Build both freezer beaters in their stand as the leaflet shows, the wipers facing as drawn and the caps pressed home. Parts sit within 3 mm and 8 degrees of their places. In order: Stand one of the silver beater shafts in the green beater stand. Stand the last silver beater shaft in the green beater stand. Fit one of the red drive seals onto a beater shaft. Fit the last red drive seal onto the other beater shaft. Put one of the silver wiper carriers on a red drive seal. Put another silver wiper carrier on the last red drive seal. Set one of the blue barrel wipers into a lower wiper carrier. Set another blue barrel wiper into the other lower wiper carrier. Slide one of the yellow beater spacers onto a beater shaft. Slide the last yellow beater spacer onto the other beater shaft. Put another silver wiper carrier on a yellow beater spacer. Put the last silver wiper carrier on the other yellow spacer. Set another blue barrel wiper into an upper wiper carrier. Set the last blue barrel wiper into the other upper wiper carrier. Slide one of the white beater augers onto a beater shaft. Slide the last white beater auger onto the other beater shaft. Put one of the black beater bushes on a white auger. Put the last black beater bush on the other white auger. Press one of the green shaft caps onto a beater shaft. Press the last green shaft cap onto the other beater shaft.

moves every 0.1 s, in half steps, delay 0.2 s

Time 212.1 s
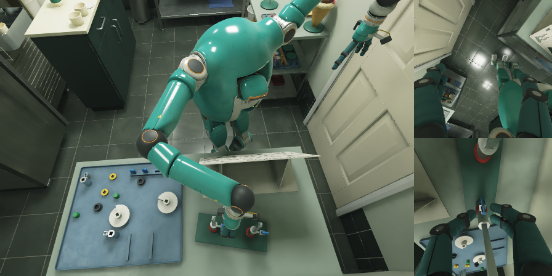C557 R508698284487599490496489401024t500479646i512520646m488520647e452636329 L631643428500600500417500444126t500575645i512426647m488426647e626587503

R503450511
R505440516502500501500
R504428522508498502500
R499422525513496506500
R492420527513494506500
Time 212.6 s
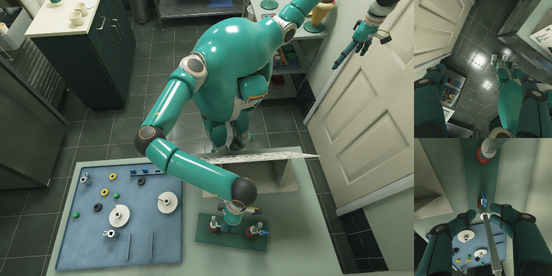C557 R509686287487599491496490401024t500479646i512520646m488520647e452630330 L631643428500600500417500444126t500575645i512426647m488426647e626587503

R485424527513492504500e500458506
R461446526510482501500e469456520
R436468524505472497500
R424476523502468494500
R424480523502468494500
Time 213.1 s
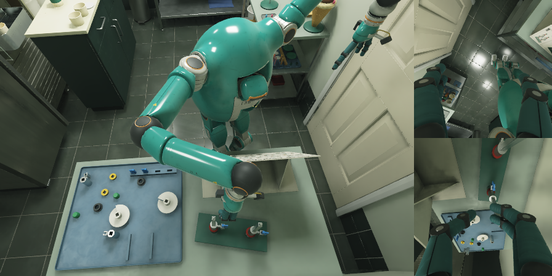C557 R502667294485599499508500400024t500479646i512520646m488520647e446621334 L631643428500600500417500444126t500575645i512426647m488426647e626587503

R425476525502466492500
R425476525502468494500t500499500i500501500m500501500
R423488526502472494500
R422508528503476497500t500498500i500502500m500502500
R422522528502478499500
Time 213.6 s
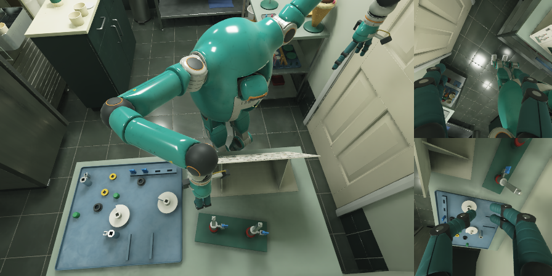C557 R482661301491600496538500407025t500479646i512520646m488520647e425616348 L631643428500600500417500444126t500575645i512426647m488426647e626587503

R424528531502482499500t500498500i500502500m500502500
R424530531502482499500
R422530530502482499500t500498500i500502500m500502500
R420532528502482499500e466484571
R421530526501482496500t500497500i500503500m500503500
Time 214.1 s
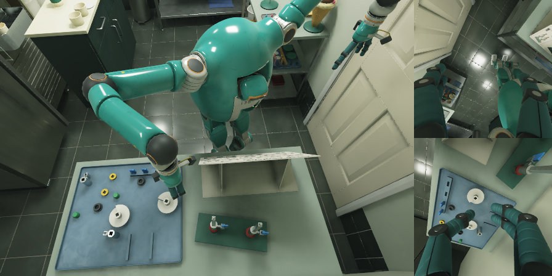C557 R460668309494600497555501417029t500476646i512523647m488523647e412611368 L631643428500600500417500444126t500575645i512426647m488426647e626587503

R421530526501482496500t500498500i500502500m500502500
R422530528502482499500t500498500i500503500m500503500
R424528529502482501500
R425528527502482499500t500498500i500502500m500502500
R424528529502482499500e487502548
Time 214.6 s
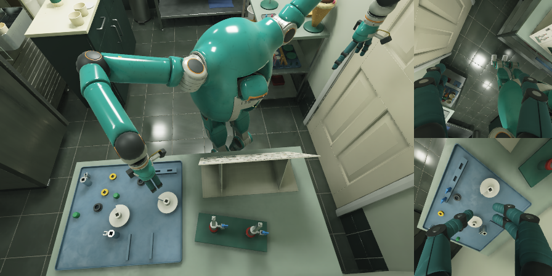C557 R439676317497600498569501427035t500473646i512526647m488526647e406607385 L631643428500600500417500444126t500575645i512426647m488426647e626587503

R422530530501482498500t500497500i500502500m500502500
R422532530501482498500
R424532531502482499500t500497500i500503500m500503500
R422530530502482499500i500502500
R420530528500482500500t500498500i500502500m500502500
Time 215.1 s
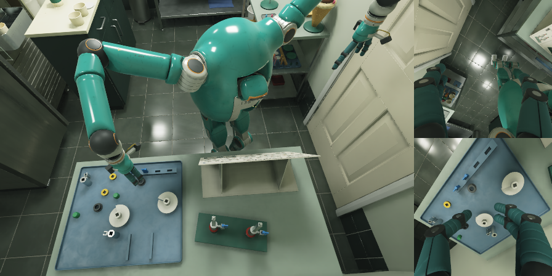C557 R417685325499600499580500440041t500470646i512528647m488528647e404607398 L631643428500600500417500444126t500575645i512426647m488426647e626587503

R420532528500482500500
R422536528502484501500
R429546526502486501500
R438558525500488500500e498504493
R440562524500490500500e505490478
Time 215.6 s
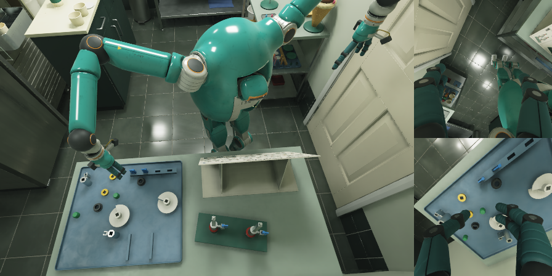C557 R396694333500600500589500454045t500468646i512530647m488530647e402610403 L631643428500600500417500444126t500575645i512426647m488426647e626588503

R442562524500492500500e508488467
R458562521499494502500e505498464
R475560513e504504461
R490550505
R497538503
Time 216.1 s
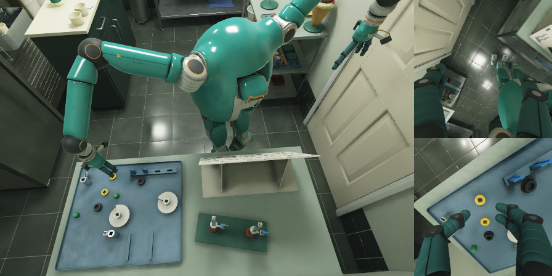C557 R382712339500600500592500461045t500468646i512530647m488530647e403609394 L631643428500600500417500444126t500575645i512426647m488426647e626587503

R500522500
hold
hold
hold
hold
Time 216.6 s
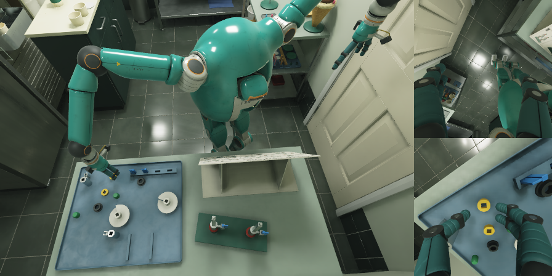C557 R381718339500600500592500461045t500468646i512530647m488530647e403611391 L631643428500600500417500444126t500575645i512426647m488426647e626587503

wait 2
R500506500
R500512500500498500500
R500516500
R500520500
R500522500500498500500
R501522498
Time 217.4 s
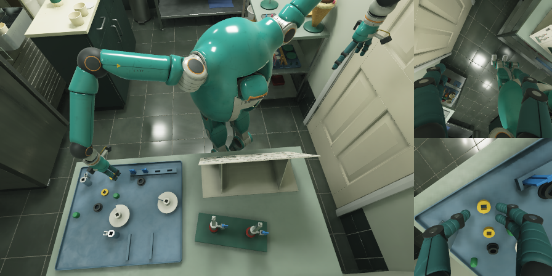C557 R381722340500600500593500462045t500468646i512530647m488530647e403612389 L631643428500600500417500444126t500575645i512426647m488426647e626587503

R501518498
R501514498
R500508500
hold
hold
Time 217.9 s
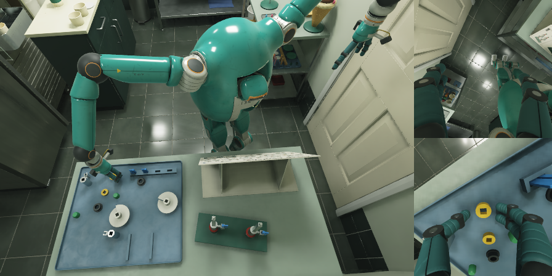C557 R381726339500600500593500463045t500468646i512530647m488530647e403614386 L631643428500600500417500444126t500575645i512426647m488426647e626587503

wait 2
R500502500
R498504499
R498504499
R500504500
R500504500
R500504500
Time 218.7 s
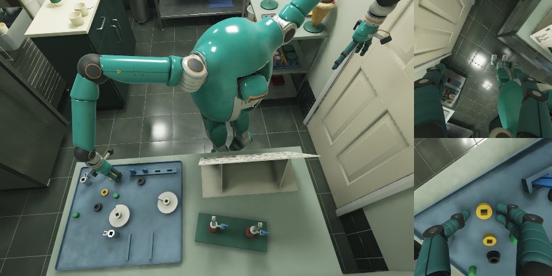C557 R381727339500600500593500463045t500468646i512530647m488530647e403614386 L631643428500600500417500444126t500575645i512426647m488426647e626587503

R500504500
R500506500
R500500500m500501500
Ri500501500
hold
hold
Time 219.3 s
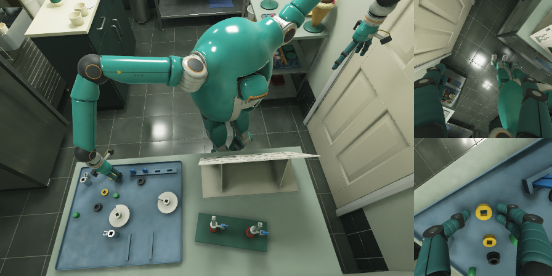C557 R381728339500600500593500463045t500468646i512530647m488531647e403615386 L631643428500600500417500444126t500575645i512426647m488426647e626587503

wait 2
Rt500506500i500495500m500495500
hold
Rt500506500i500495500m500495500
Rt500506500i500495500m500495500
Rt500506500i500495500m500495500
Rt500506500i500495500m500495500
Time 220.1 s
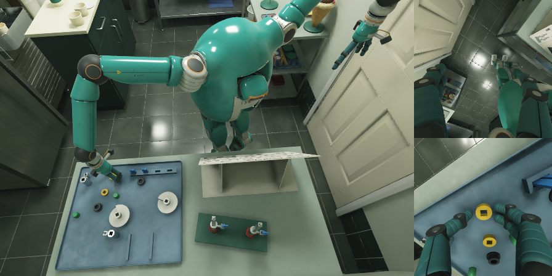C557 R381728339500600500593500463035t500474646i512526647m488526647e403615385 L631643428500600500417500444126t500575645i512426647m488426647e626587503

Rt500506500i500495500m500495500
Rt500506500i500495500m500495500
Rt500501500i500500499m500495500
R501500498t500504498i500498499m500498499
Rt500509496i500494498m500495498
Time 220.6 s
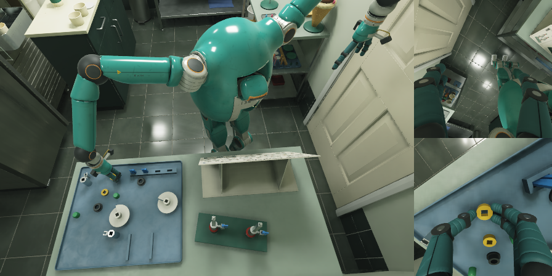C557 R381727339500600500593500463023t500480646i512521647m488521647e403615386 L631643428500600500417500444126t500575645i512426647m488426647e626587503

Rt500514495i500490498m500492497
Rt500510497i500492498m500493498
R500496500i500492498
R499482502
R498466501
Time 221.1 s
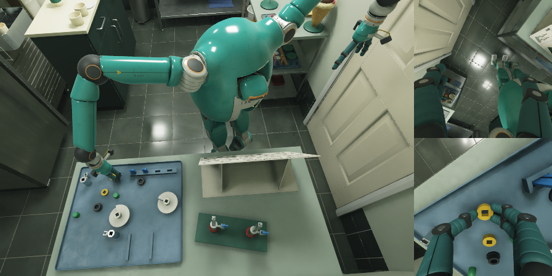C557 R381727339500600500593500463021t500482645i512521647m488520647e403615386 L631643428500600500417500444126t500575645i512426647m488426647e626587503

R498448499
R507436496
R530438484501498498500
R552444472501496498500t500510496i500491497m500492497
R562446467500494500500t500511496i500490497m500491497
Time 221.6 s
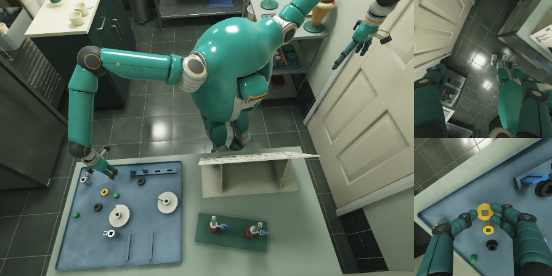C557 R382715338500600500593500463021t500482646i512521647m488520647e404609393 L631643428500600500417500444126t500575645i512426647m488426647e626587503

R562444467500494500500t500512496i500489497m500490497
R564446468t500513495
R567448466501496498500
R565450466500494500500
R564450468
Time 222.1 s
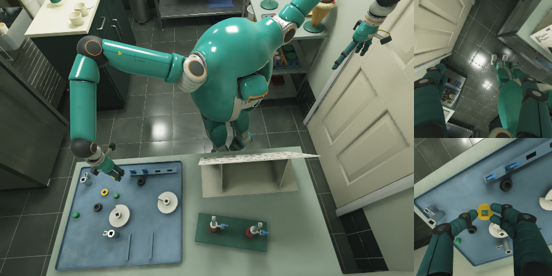C557 R399700330500600500594500467021t500482645i512521647m488520646e406603394 L631643428500600500417500444126t500575645i512426647m488426647e626587503

R564452469501496498500
R564450469501496498500
R564448468500496500500
R564448468500494500500
R572458470
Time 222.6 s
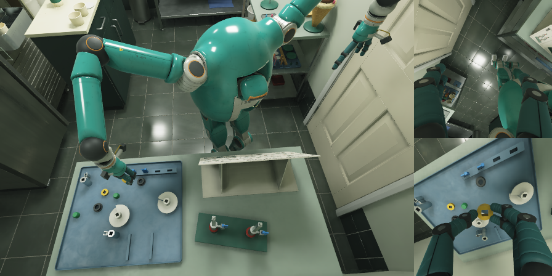C557 R417685321500600500596500471021t500482645i512521647m488520646e407602390 L631643428500600500417500444126t500575645i512426647m488426647e626587503

R580468470501496498500
R582470471501496498500
R580468470500496500500
R580472470500496500500
R580474470500496500500
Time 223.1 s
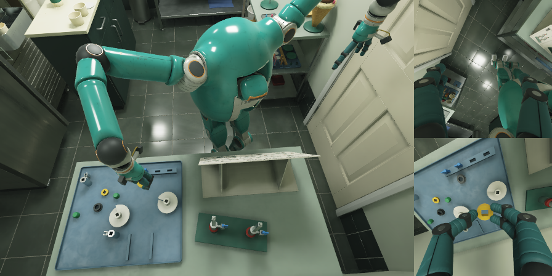C557 R438675312500600500597500475021t500482645i512521647m488520646e409605379 L631643428500600500417500444126t500575645i512426647m488426647e626587503

R579472468500496500500
R579472468501496498500
R578474470501496498500
R576474469500496500500
R576472469500496500500
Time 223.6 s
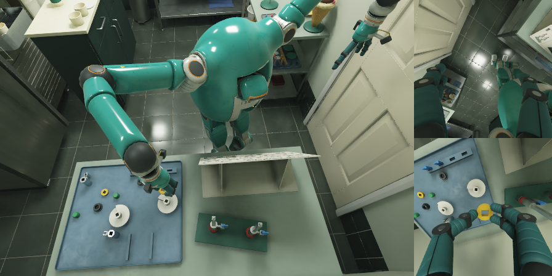C557 R460667304500600500598500479021t500482645i512521647m488520646e415612362 L631643428500600500417500444126t500575645i512426647m488426647e626587503

R579472468500496500500
R578474470500496500500e557522436
R580474472498496499500
R580476472498496499500
R580484472
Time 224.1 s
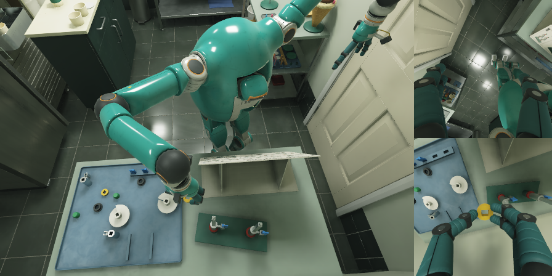C557 R481659296500600501599500483021t500482645i512521647m488519646e430620343 L631643428500600500417500444126t500575645i512426647m488426647e626587503

R584496471500498500500
R588504473
R588508473
R585508474e580500472
R582508473e579486480
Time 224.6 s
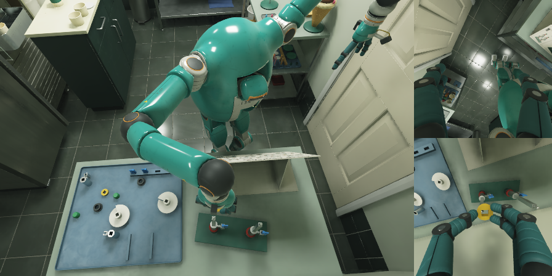C557 R504657288501600501599500485021t500482645i512521647m488519646e451624331 L631643428500600500417500444126t500575645i512426647m488426647e626587503

R580506472
R572518478
R560532483
R544530486
R530522492t500512495i500488496
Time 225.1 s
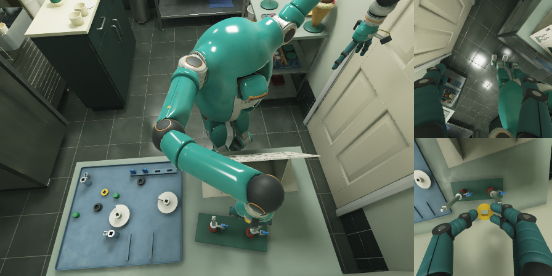C557 R526661281500600501599500485021t500482645i512521647m488519646e472624327 L631643428500600500417500444126t500575645i512426647m488426647e626587503

R513512498
hold
hold
hold
hold
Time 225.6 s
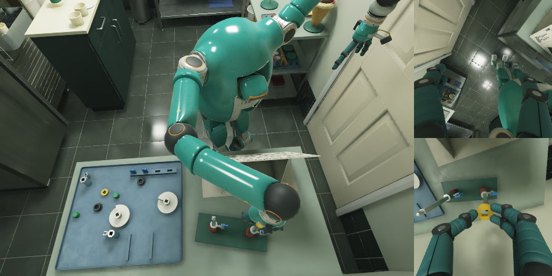C557 R531665280500600500599500485021t500482645i512521647m488519646e475625326 L631643428500600500417500444126t500575645i512426647m488426647e626587503

hold
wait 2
R505502497500494500500
R507506496499490502500
R507506496499490502500
hold
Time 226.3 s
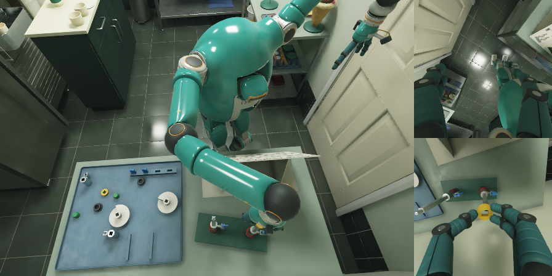C557 R532666279500600500599500489021t500482645i512521647m488519646e477625326 L631643428500600500417500444126t500575645i512426647m488426647e626587503

R502502501
R500504500
R500506500
R500506500
R500506500
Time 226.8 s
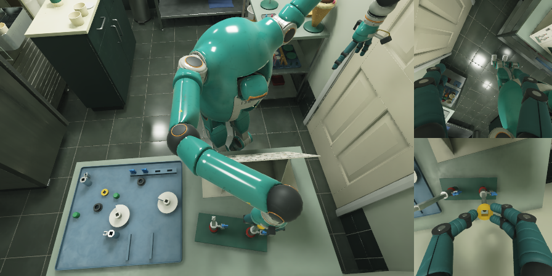C557 R532667279500600500600500491021t500482645i512521647m488519646e477626326 L631643428500600500417500444126t500575645i512426647m488426647e626587503

R500506500
R502508501
R502508499
hold
R500502500
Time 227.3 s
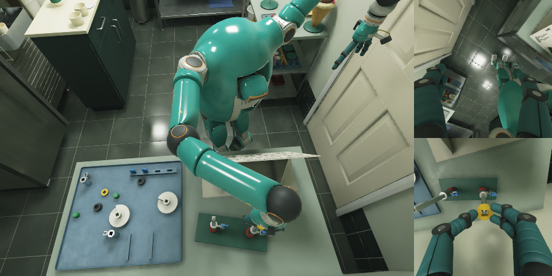C557 R533669279500600500600500491021t500482645i512521647m488519646e477627326 L631643428500600500417500444126t500575645i512426647m488426647e626587503

hold
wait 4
R498500501
R498502501
R498504499
R500504500
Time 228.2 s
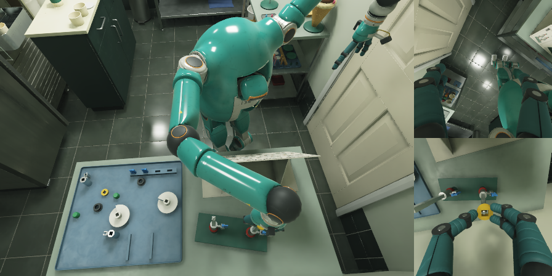C557 R532669279500600500600500491021t500482645i512521647m488519646e477627326 L631643428500600500417500444126t500575645i512426647m488426647e626587503

R500504500
R500504500
R500504500
R500504500
R500504500
